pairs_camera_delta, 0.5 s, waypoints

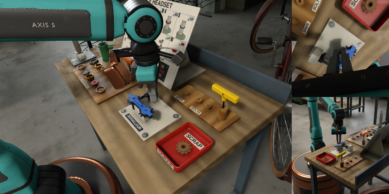R 24 -3 594, 16 75 64, -15 66 -74, 7. Camera 1291, -15 -76 -64

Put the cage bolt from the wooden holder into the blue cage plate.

position x=-29 y=+21 z=+3 rotation rx=-1.8 ry=-7.7 rz=-6.1 grip=-7
